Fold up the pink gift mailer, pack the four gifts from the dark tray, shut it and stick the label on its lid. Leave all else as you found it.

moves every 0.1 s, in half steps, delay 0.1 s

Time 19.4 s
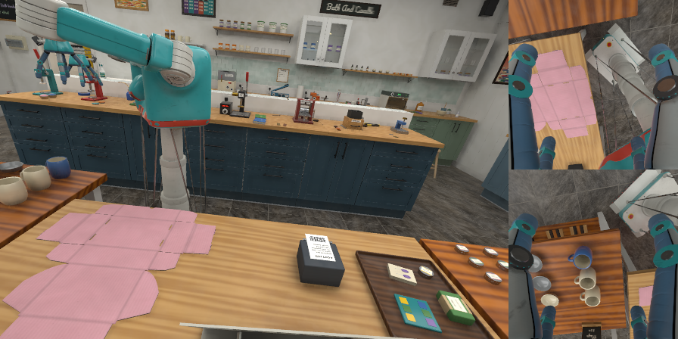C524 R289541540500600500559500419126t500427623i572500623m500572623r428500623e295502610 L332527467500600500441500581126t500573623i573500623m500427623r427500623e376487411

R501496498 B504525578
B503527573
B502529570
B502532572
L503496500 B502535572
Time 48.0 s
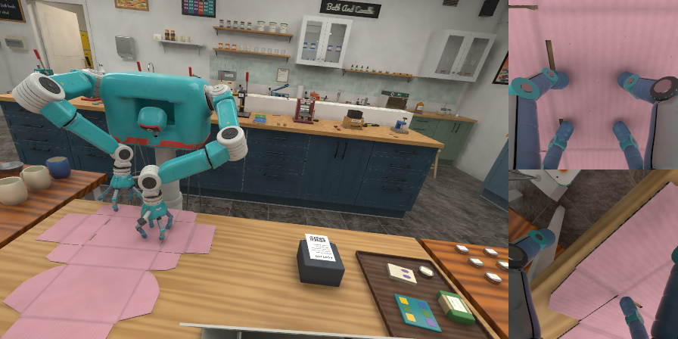C524 R375645450500599484498484401088t500447623i596500608m500548623r403500608e335537434 L423646414500600500428500431066t500540623i540500623m500460623r460500623e486565438

R500500492512500500500t500508500m500488491 Lm500501500
Rt500508500m500487490
Rt500508497m500489492 Li500500501
Rt500508494m500496496 Li500500501
Rt500510491m500497498 Li499500500
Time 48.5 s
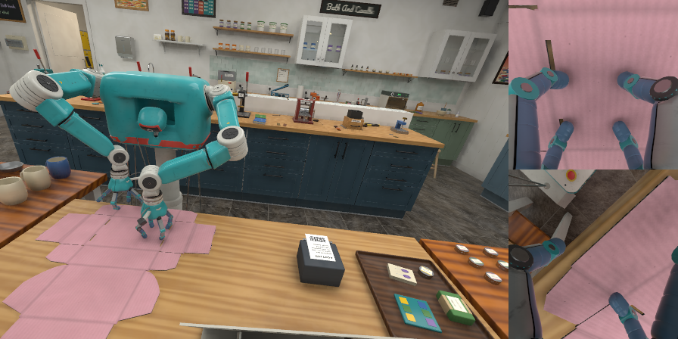C524 R375645449500600491498491400057t500459622i596500608m500529612r403500608e335536434 L423646414500600500428500431066t500540623i540500623m500460623r460500623e486565438

R500502502t500512491m500498500 Li500500499
R498506502t500510496m500496499 Li500500499m500499500
R498508502t500505501i497500503m500488495r503500503 Lm500499500r499500500
R500506502t500496502i501500500m500499500r501500500
R502502502t500499497m500502501 Li500500501
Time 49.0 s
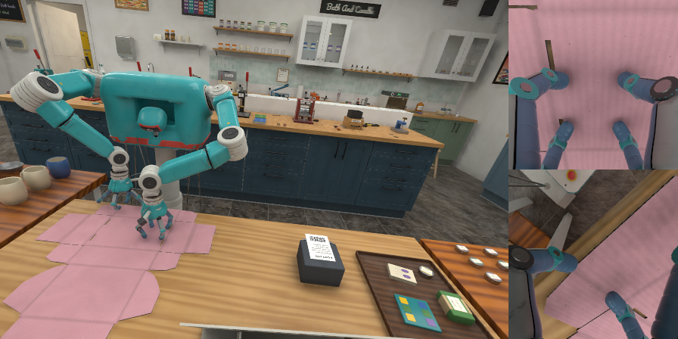C524 R375647449500600491498491400037t500472614i595500609m500522609r404500609e335538434 L423646414499600500428500431066t500540623i540500622m500460623r461500623e486565438

Rt500501496
R500498502t500503497r498500498
Rt500499500i501500499m500499500
Rt500507497i499500501m500489495r498500498
R500498500t500502500i502500498m500501500
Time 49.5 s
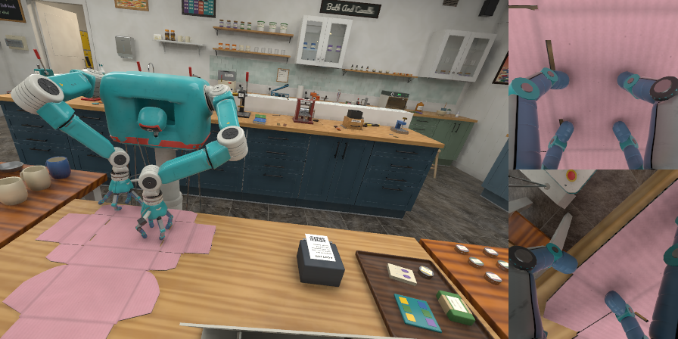C524 R375648449500600491498491400038t500472611i595500610m500523610r407500612e335538434 L423646414500600500428500431066t500540623i540500623m500460623r460500623e486565438

R500502502i502500498m500503501
R500502502r498500498
R500502500r498500498
R502502500
hold
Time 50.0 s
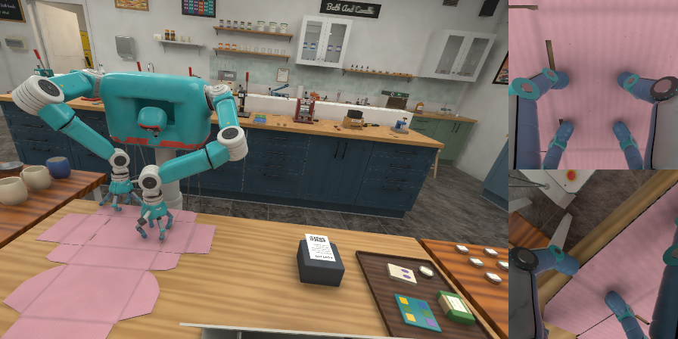C524 R375649449500600491498491400039t500474611i595500610m500526611r410500613e335539434 L423646414500600500428500431066t500540623i540500623m500460623r460500623e486565438

R500498500r495500496
hold
hold
Rr496500497 Lm500499501
R500498500498500500500
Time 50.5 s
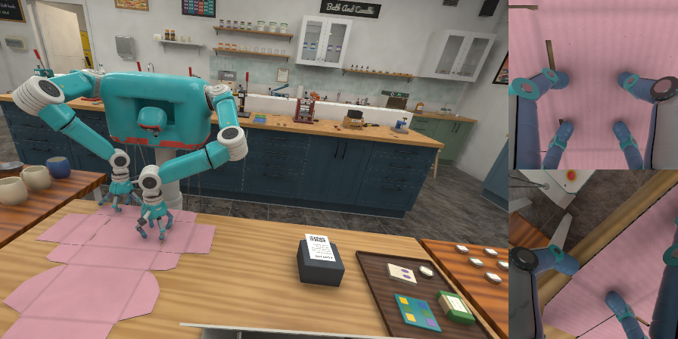C524 R375649449500600491498491400039t500474611i595500610m500526611r405500610e335539434 L423646414500600500428500431066t500540623i540500623m500460623r460500623e486565438

hold
R500500500496500500500
hold
R500500498496500500500t500499501 Li501500500
hold
